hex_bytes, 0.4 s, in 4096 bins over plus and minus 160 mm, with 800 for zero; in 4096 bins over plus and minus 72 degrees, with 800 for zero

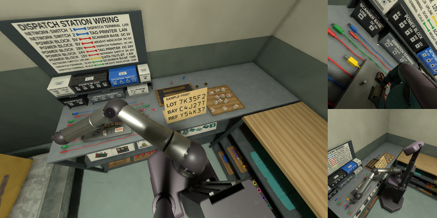R -511 723 338, 13 98 17, -21 -14 97, 13, tips 15 27 124, 15 64 125, 7 45 62, -10 43 56, -22 42 51. Base. Camera 773, 0 82 57, 100 0 0

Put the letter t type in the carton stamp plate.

80F7FB84F8127F37FBFFF800800800800800800800800800800800800800800800800800800
